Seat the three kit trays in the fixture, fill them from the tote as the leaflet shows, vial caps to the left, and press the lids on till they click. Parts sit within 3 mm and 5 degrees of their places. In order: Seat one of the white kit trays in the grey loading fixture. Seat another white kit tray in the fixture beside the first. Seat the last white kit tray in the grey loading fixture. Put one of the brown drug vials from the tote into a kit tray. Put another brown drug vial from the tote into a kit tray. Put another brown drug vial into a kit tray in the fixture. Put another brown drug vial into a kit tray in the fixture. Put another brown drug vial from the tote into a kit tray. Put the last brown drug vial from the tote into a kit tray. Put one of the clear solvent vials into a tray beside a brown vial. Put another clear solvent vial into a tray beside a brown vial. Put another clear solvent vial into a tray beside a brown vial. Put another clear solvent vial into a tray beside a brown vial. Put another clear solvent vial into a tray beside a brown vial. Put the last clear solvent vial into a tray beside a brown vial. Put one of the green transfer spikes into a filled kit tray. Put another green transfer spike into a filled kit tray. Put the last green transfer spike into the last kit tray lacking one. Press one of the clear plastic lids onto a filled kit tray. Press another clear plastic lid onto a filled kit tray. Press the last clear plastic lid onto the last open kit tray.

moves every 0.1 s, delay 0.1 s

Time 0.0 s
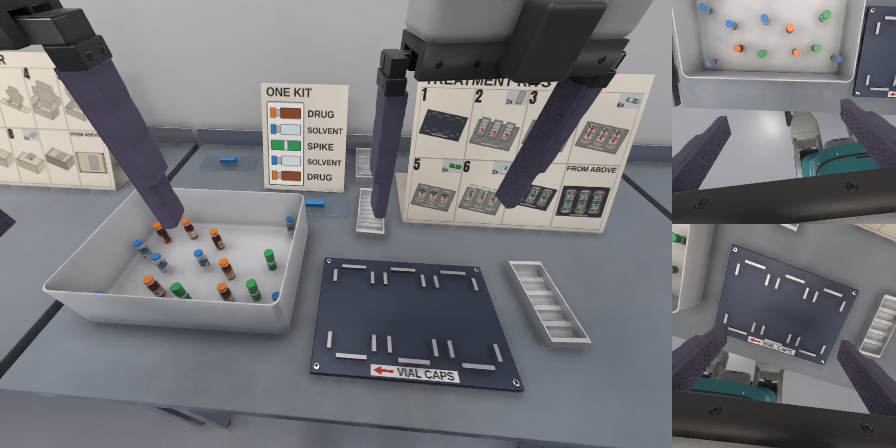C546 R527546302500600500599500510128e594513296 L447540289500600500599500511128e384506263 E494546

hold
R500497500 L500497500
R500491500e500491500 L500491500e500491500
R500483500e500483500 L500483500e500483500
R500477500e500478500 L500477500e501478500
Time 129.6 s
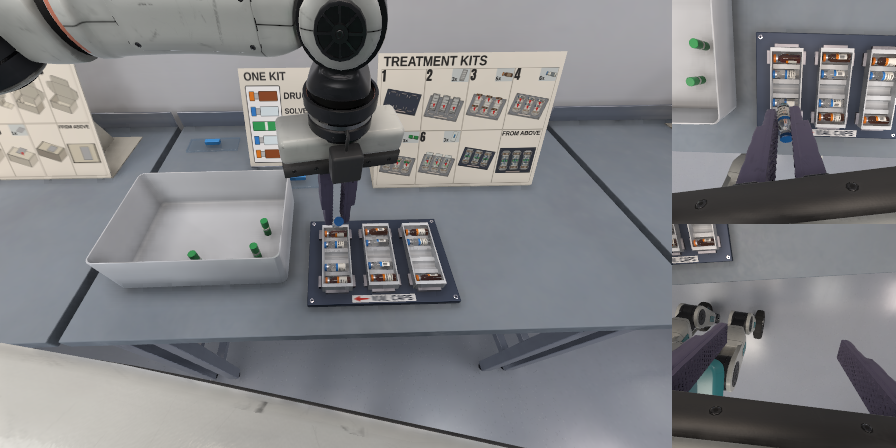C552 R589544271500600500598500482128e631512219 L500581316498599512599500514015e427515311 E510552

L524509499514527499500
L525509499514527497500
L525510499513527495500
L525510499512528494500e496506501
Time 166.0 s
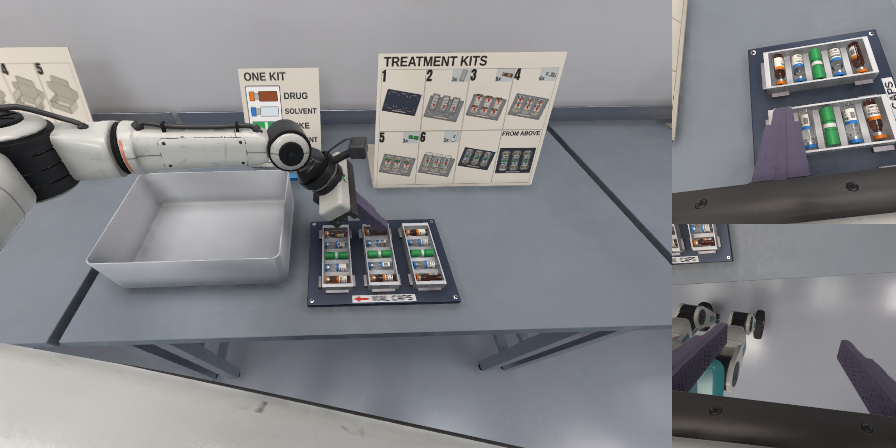C552 R589544271500600500598500482128e631512219 L524611334564577502502500400000e411546309 E510552

L500500500
L500503500
L500505499500500499500
L500505499
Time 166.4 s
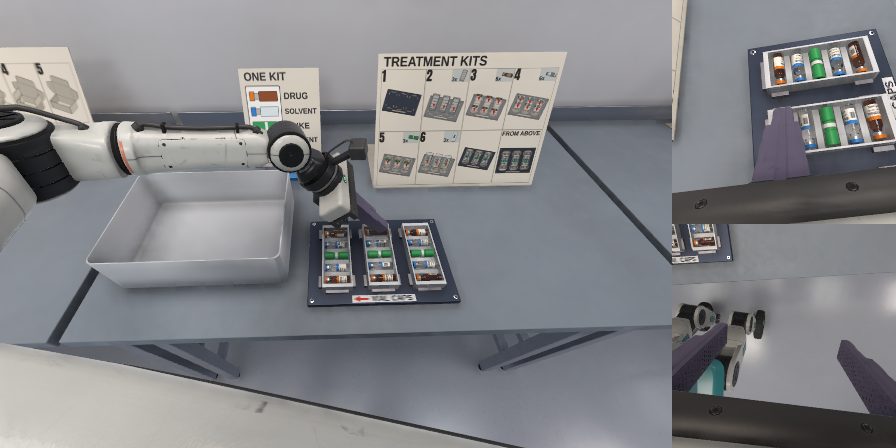C552 R589544271500600500598500482128e631512219 L524611334564577502503500400000e411546309 E510552

L500504500
hold
hold
L500502499
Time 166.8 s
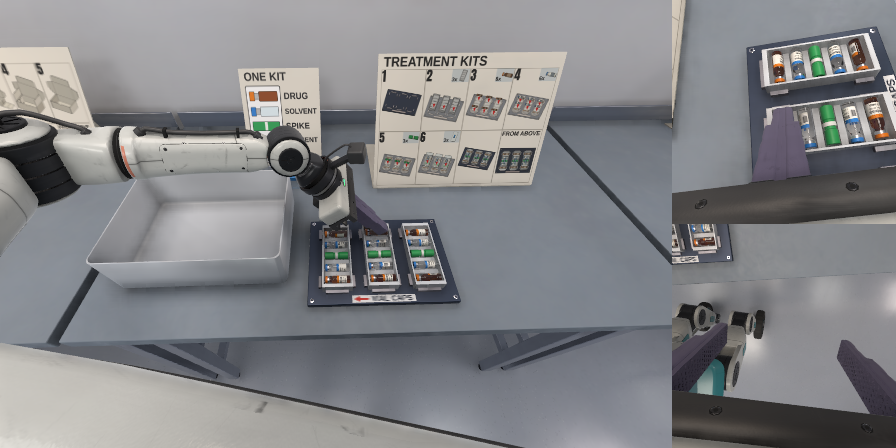C552 R589544271500600500598500482128e631512219 L524613334565576502503500400000e411547309 E510552

L500501497
L501501496
L501501497
L500501498
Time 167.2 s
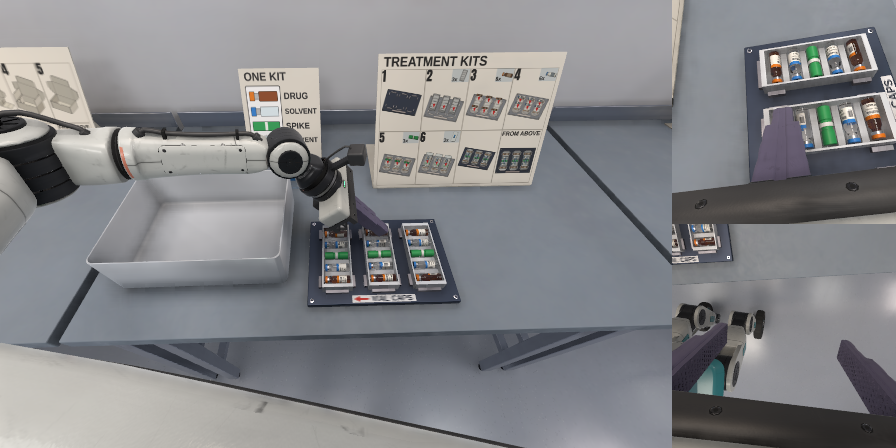C552 R589544271500600500598500482128e631512219 L524613333565576502503500400000e411547308 E510552

hold
L500497499
L500493500
hold
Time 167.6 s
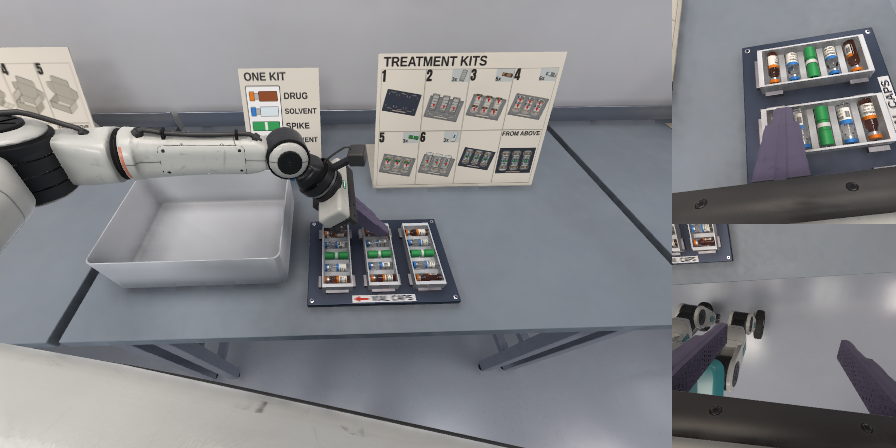C552 R589544271500600500598500482128e631512219 L524613332564576502503500400000e410547308 E510552

L500498500
hold
hold
L500493500
L498488502500500501500
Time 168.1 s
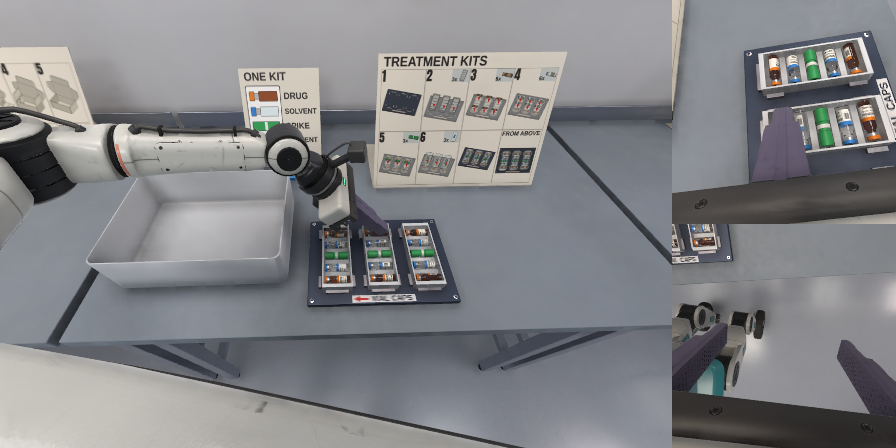C552 R589544271500600500598500482128e631512219 L524611332564576502502500400000e410546308 E510552

L489485512500500504500
L478486523499500506532
L467490532499500509500
L461495539500500511500e501486502
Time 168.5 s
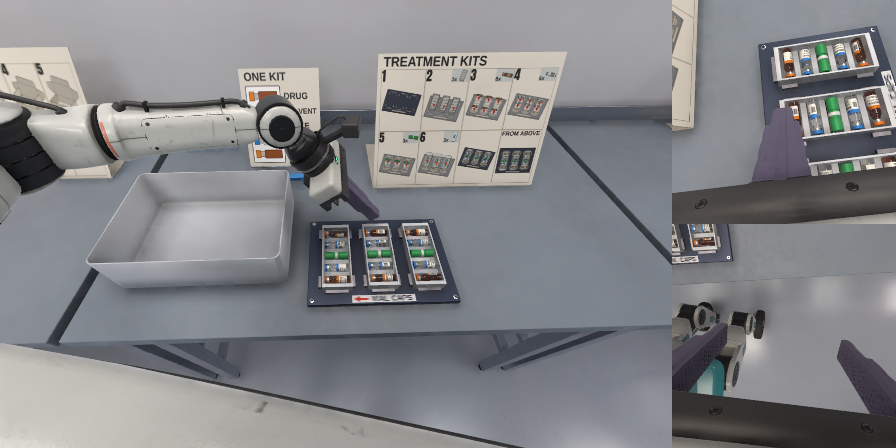C552 R589544271500600500598500482128e631512219 L517605339559581501503500400000e409543308 E510552

L459499541500500512500e503486502
L459501541500499512500e508489504
L458503542500499512500
L458506542500499512500
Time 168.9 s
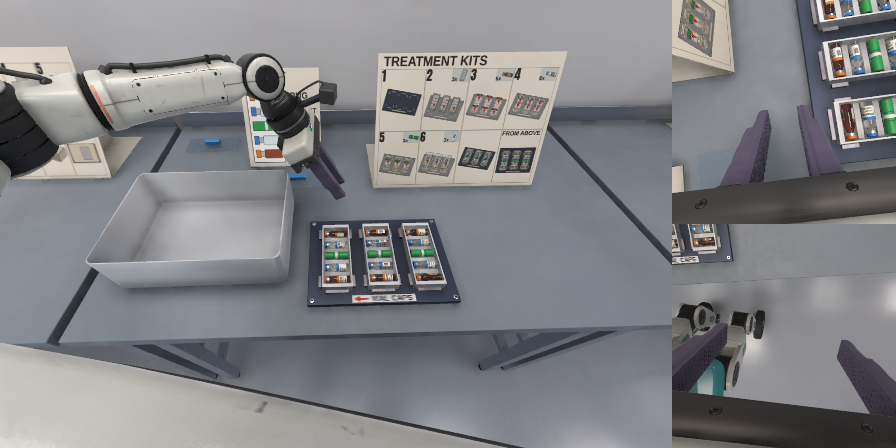C552 R589544271500600500598500482128e631512219 L499604357544590501503500400032e410537309 E510552

L459508541500499512500
L460511540500499512500
L464513536500500511500
L471514529500500509500
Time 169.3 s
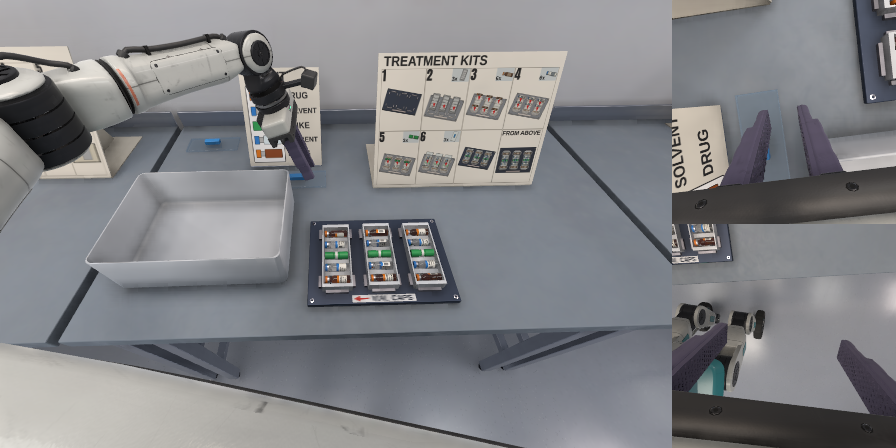C552 R589544271500600500598500482128e631512219 L483607373530595501504500400032e419537312 E510552

L482513519501499506500
L491512510501499504500
L496507504
L499503501501500501500
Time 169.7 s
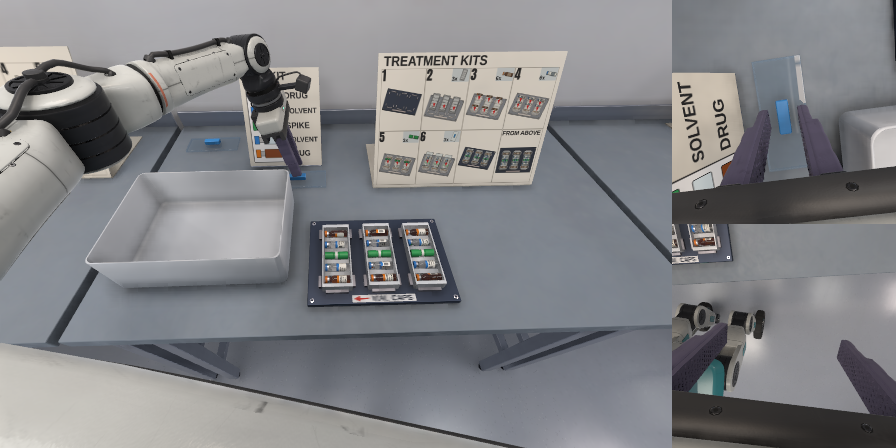C552 R589544271500600500598500482128e631512219 L474613382521598500504499400032e428539314 E510552

hold
hold
hold
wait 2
L501499501
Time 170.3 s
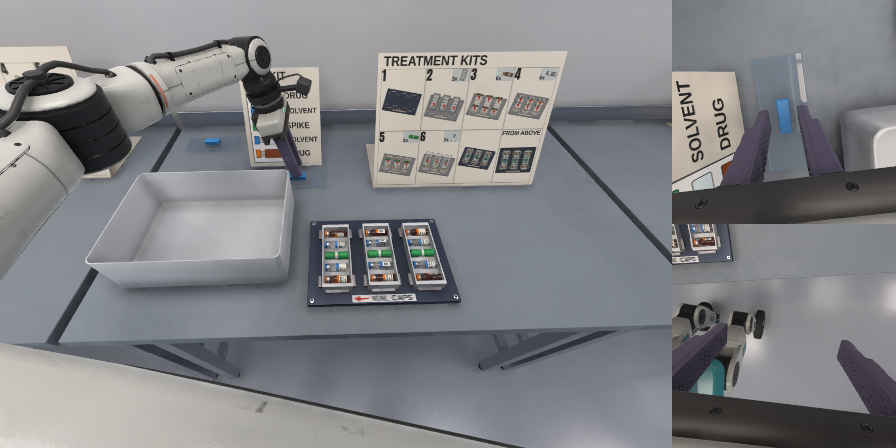C552 R589544271500600500598500482128e631512219 L474613382521598501504500400032e428539314 E510552

hold
L501500500
hold
hold
L499506500
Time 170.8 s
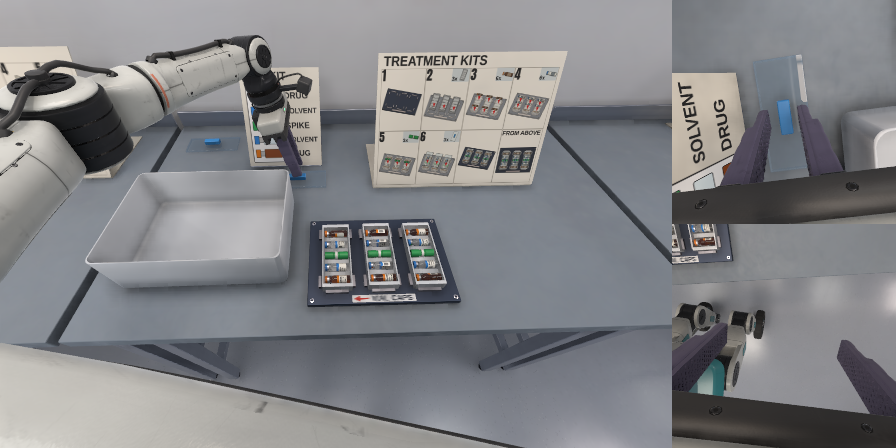C552 R589544271500600500598500482128e631512219 L475613382521598501504500400032e428539314 E510552

L499512500
L500515500
L500513501500500500475
L499508500e502500500
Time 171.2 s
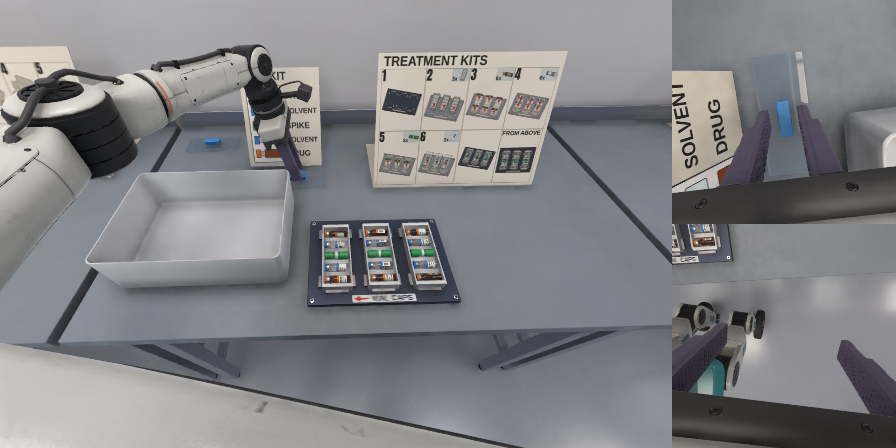C552 R589544271500600500598500482128e631512219 L474617382521598501504500400032e429541314 E510552

hold
hold
L500500499
hold
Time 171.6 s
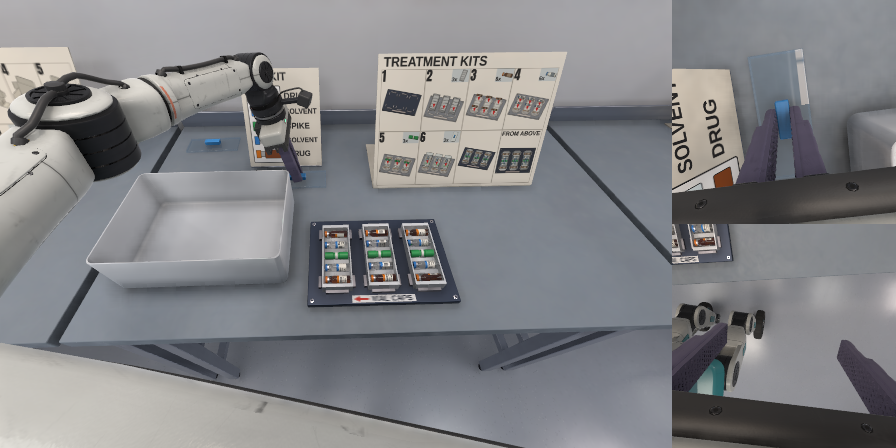C552 R589544271500600500598500482128e631512219 L474619382521598501504500400015e430542314 E510552

hold
L500500500
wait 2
L500494500
L500486500
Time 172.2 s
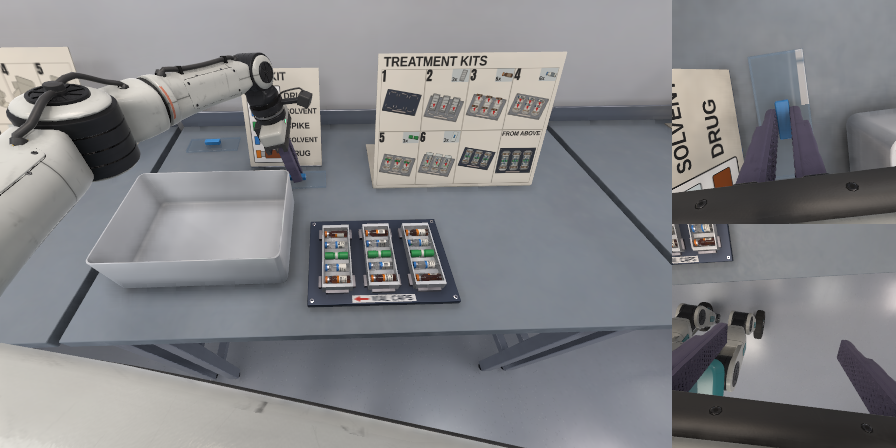C552 R589544271500600500598500482128e631512219 L474619382521598501504500400015e429542314 E510552

L500474500
L500463499
L501452497500499500500
L505447494499496500500
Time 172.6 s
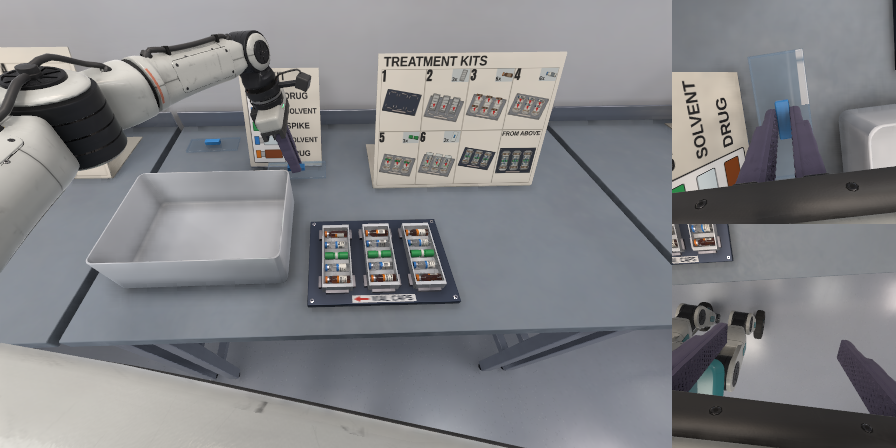C552 R589544271500600500598500482128e631512219 L474611382521598501504500400015e427537314 E510552

L514454482499487500500e484473495
L524467469500478500500e477473493
L529482461500472500500
L532494459499470499500
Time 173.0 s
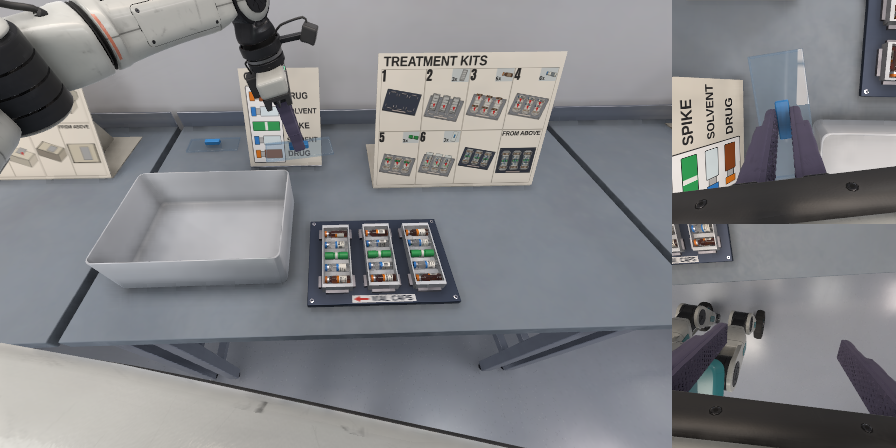C552 R589544271500600500598500482128e631512219 L480589374520598506524501403015e420525312 E510552

L533502459499470499500
L533507458499470499500
L532511458499469499500
L532514459499469500500e523491504
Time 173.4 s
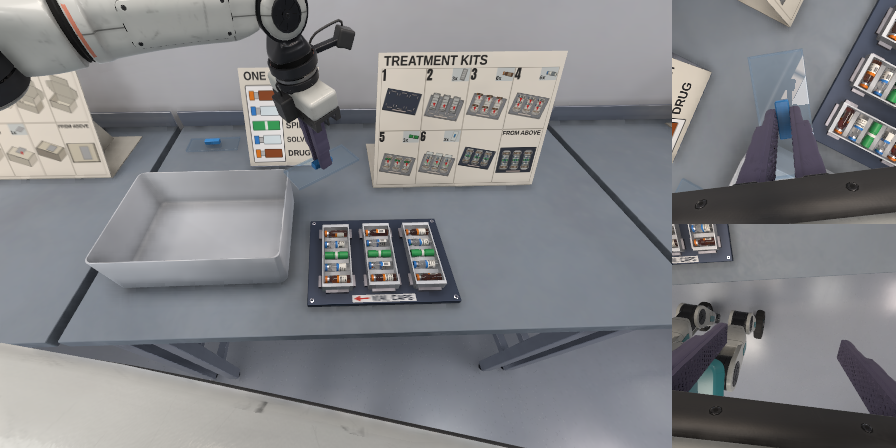C552 R589544271500600500598500482128e631512219 L494588356516598514564501423015e418520310 E510552

L532516459499470500500e529490504
L533518459499470499500
L532522459499469499500
L531524460499470500500
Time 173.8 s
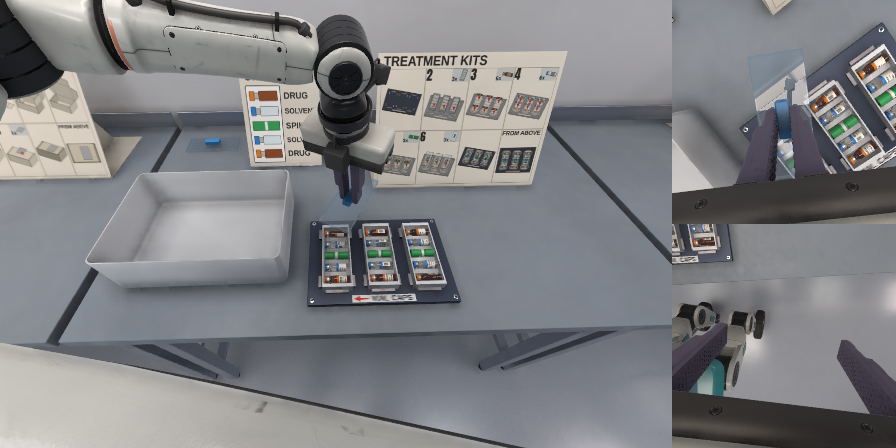C552 R589544271500600500598500482128e631512219 L508595338508598520592500460015e430516312 E510552

L527524466500475499500
L521523473500480499500
L512519484500488499500
L505514494500495500500e511503499
